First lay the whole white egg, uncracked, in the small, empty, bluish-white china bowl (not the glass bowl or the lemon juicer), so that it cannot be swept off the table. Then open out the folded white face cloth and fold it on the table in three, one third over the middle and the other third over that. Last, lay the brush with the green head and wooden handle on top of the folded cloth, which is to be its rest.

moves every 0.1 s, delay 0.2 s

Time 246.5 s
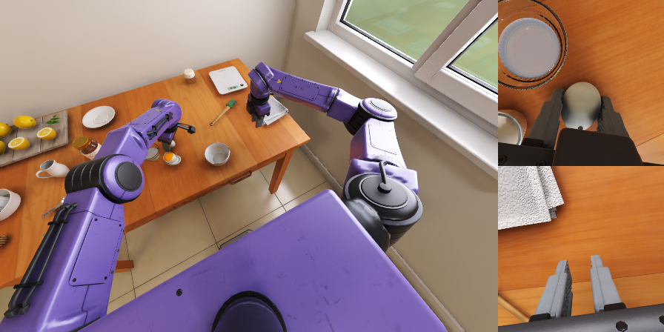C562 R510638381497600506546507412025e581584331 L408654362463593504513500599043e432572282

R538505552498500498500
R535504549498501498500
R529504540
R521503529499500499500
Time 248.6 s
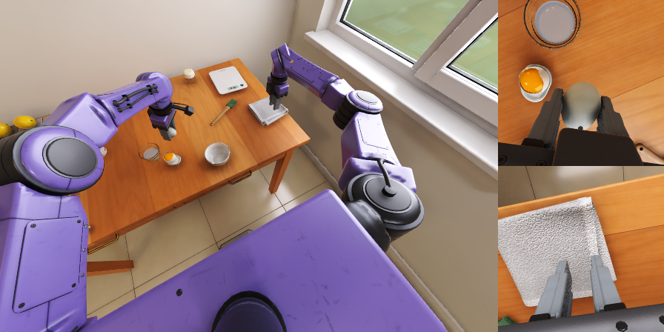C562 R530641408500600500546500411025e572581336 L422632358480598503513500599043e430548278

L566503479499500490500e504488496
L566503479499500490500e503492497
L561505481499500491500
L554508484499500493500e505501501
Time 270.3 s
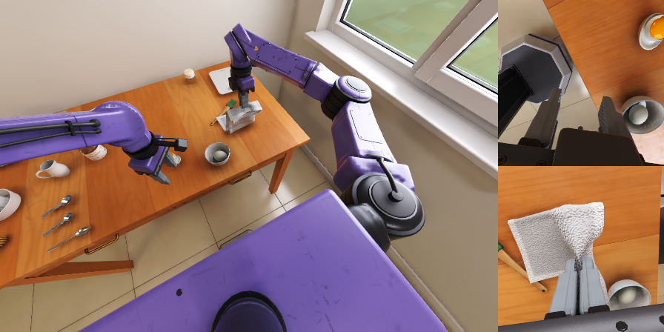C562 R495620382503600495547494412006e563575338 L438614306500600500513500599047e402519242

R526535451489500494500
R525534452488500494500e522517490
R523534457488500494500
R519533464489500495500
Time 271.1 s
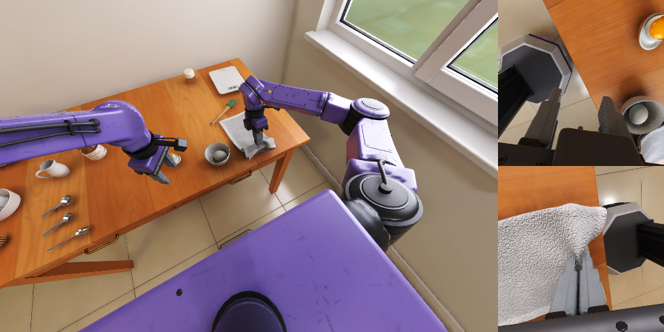C562 R510644354514595474545470416006e578585333 L438614306500600500513500599047e402519242

R501516498
R500508499499500499534
R500502499
hold
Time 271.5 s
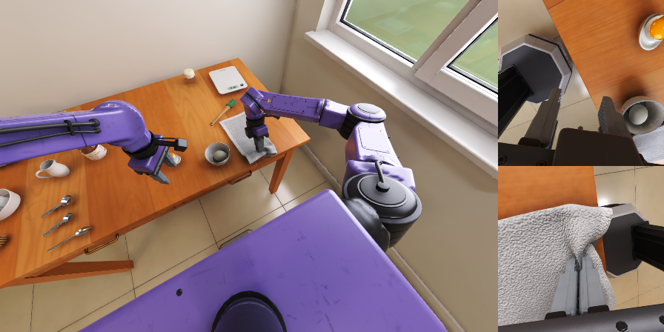C562 R512652352516594470544467417006e578588332 L438614306500600500513500599047e402518242

hold
hold
hold
R501496499500493502497
R502491498501485504500
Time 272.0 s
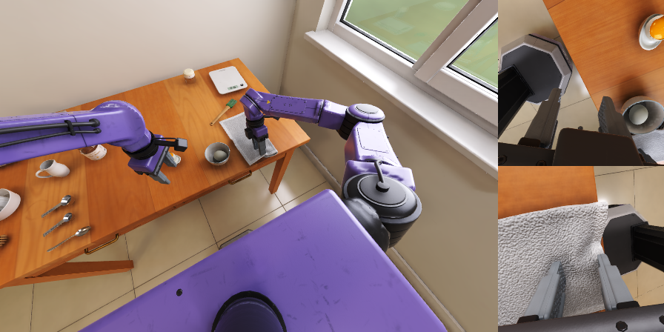C562 R512652352516594470544466417040e577589332 L438614306500600500513500599047e402518242

R502485497502475506500
R502482496502468508500
R500480495503464509500
R498482494503463509500
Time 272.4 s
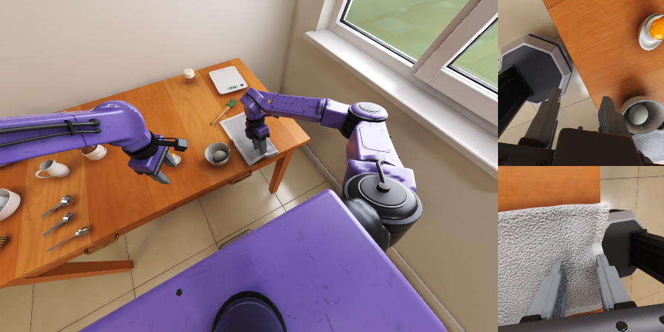C562 R512650351517595473556468423037e579587332 L438614306500600500513500599047e402519242

R494486494503463509497
R490489494502462509500
R485493494502462509500e498498501
R482495494503462509500
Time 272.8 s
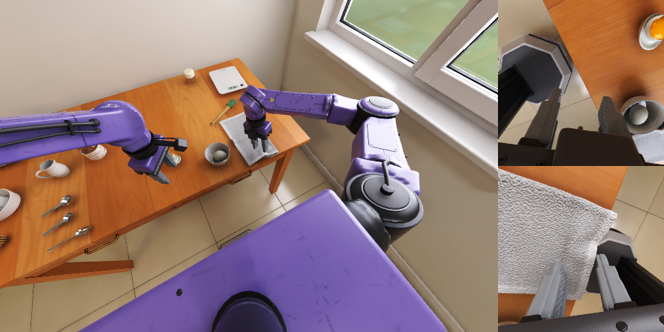C562 R511644349515598485588480457034e582582332 L438614306500600500513500599047e402519242

R478498494503463509500
R476500494503463509497
R475501493503463509500
R475502493503464509500
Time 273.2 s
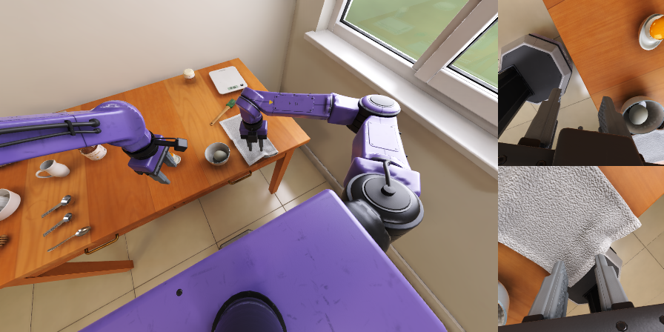C562 R506642348511599493599489494034e581581332 L438614306500600500513500599047e402519242

R478501494502469508500
R483501495502475506500
R489500497501485504500
hold
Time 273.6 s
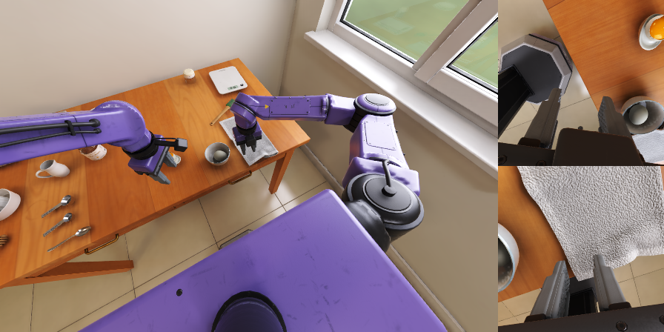C562 R497643345502600499593499538031e579581333 L438614306500600500513500599047e402519242

hold
R500500500
hold
hold
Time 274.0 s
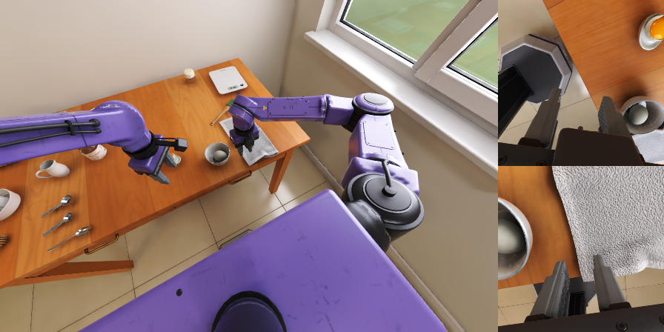C562 R495643345499600500589501546031e578581333 L438614306500600500513500599047e402519242

R502507498500500499497
R504514495500499499496
R506521492
R506523492
R505522493e503511496
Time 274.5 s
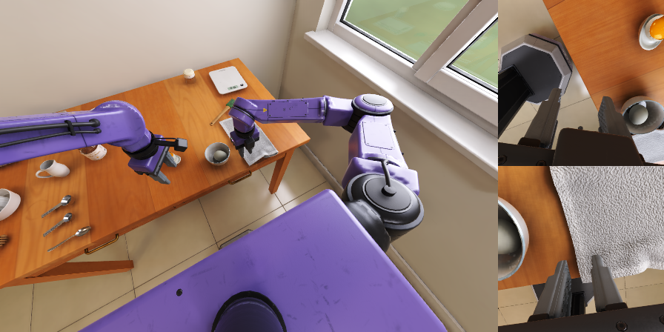C562 R496645344500600500588500547027e579582333 L438614306500600500513500599047e402519242

R503518496
R502515498
R501513499
R500509499
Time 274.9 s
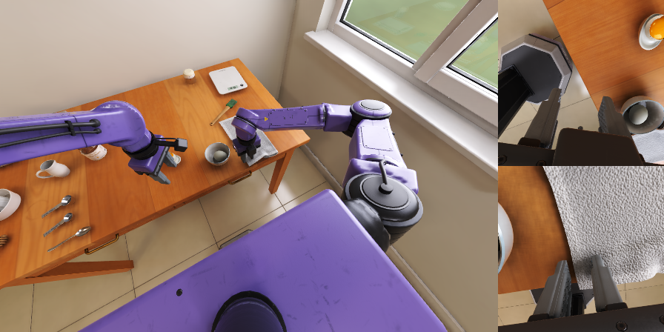C562 R497653342500600500588500547027e580585332 L438614306500600500513500599047e402519242

hold
hold
hold
R500502500500500500473
hold
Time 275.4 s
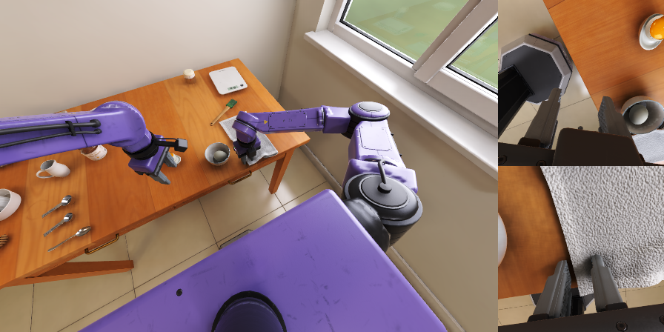C562 R497655342500600500588500547027e579587332 L438615306500600500513500599047e402519242

hold
R500502499
hold
hold
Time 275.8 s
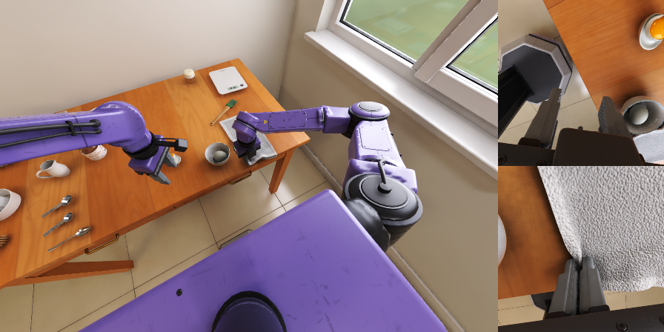C562 R497655342500600501588499547007e579587332 L438615306500600500513500599047e402519242

R501494500499500501500
R503486501498500502500
R506475503498500503500
R507468504498500503500
R507469504498500503500
R505475503
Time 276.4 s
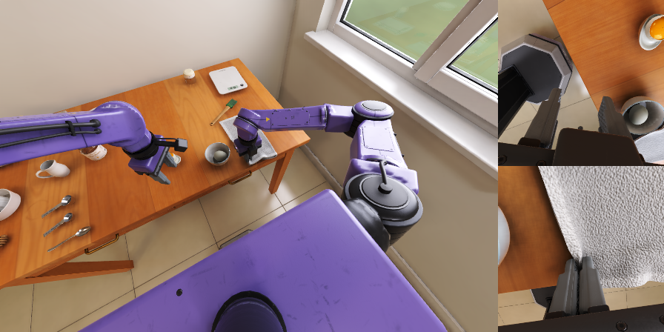C562 R498651342499600499588502547006e582585331 L438615306500600500513500599047e402519242

R503485502
R501492501499500501500
hold
hold
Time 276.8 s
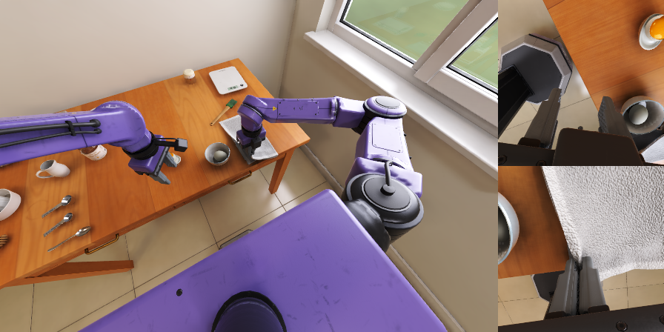C562 R500643343496600497588505547006e585581330 L438614306500600500513500599047e402519242

hold
R507493504500500501500
R514485509499499502500
R524474514498499503500
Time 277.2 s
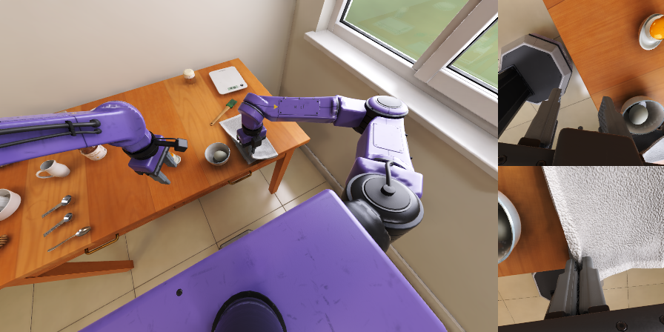C562 R500642343495600497588505547006e585581330 L438614306500600500513500599047e402519242

R531468518497499504500
R537467521497499505500
R541470524497499505500
R544477526498500505500
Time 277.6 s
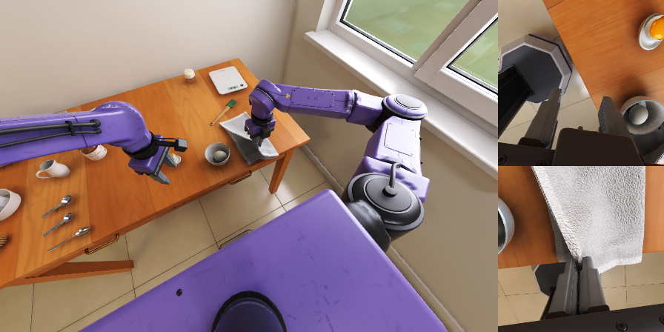C562 R508634348492600495587510548006e592577327 L438615306500600500513500599047e402519242

R546483527498500505500
R548491528497500505500
R548498528497499504500
R548506528497499504500
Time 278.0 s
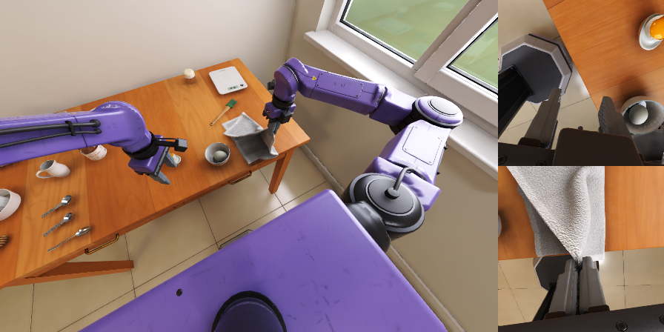C562 R523626356486599492586516548007e602573319 L438615306500600500513500599047e402519242

R547512528498499504500
R545520527497500505500
R543526525497500505500
R538533522497500505500
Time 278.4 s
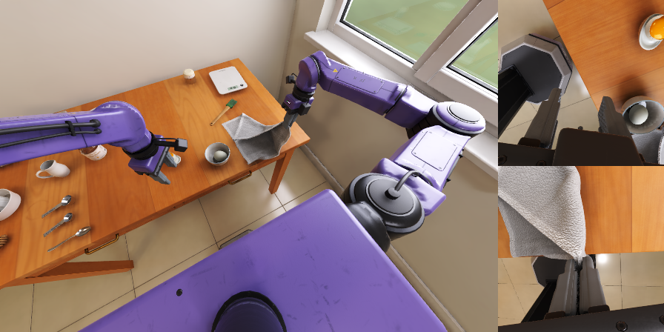C562 R539628366481597488584523549007e608571312 L438615306500600500513500599047e402519242

R533539519498499505500
R525541515498499505500
R519540511498500504500
R512536507499500503500
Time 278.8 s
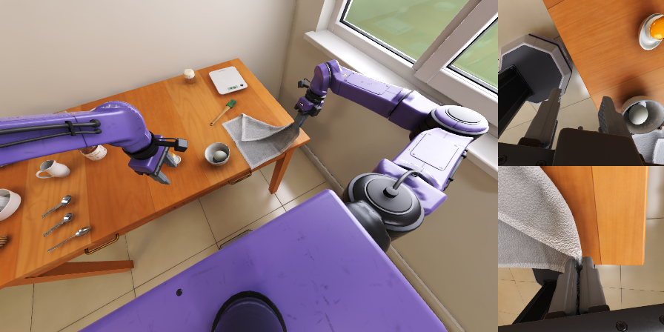C562 R551639373475596485583530548007e609572311 L438614306500600500513500599047e402519242

R508530504499500503500
R504519502
R502510501500500501529
hold
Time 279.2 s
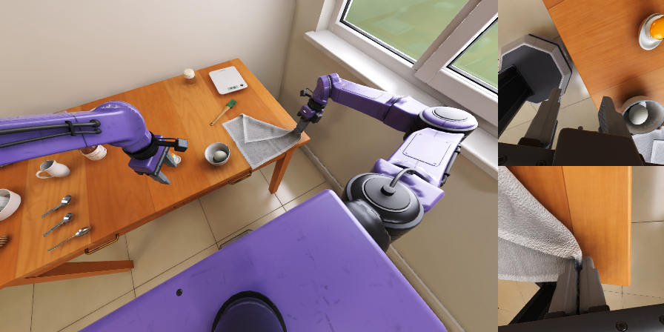C562 R556651376471594483581534548007e607574313 L438614306500600500513500599047e402519242

hold
hold
hold
hold
R504491499501496500500
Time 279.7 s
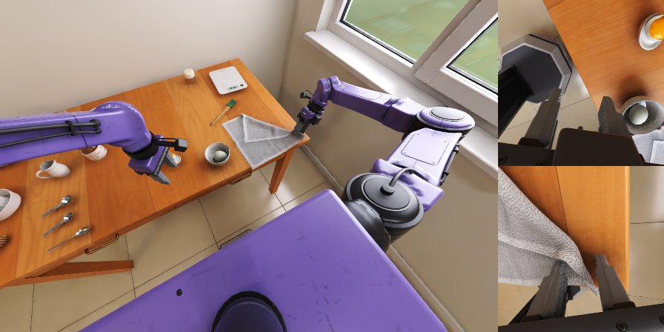C562 R556652376471594483581534548036e607575313 L438615306500600500513500599047e402519242

R508481498503490499500
R506471497505482498500
R498468496507475496497
R478475495508471496500
R460486493508469495500e488505513
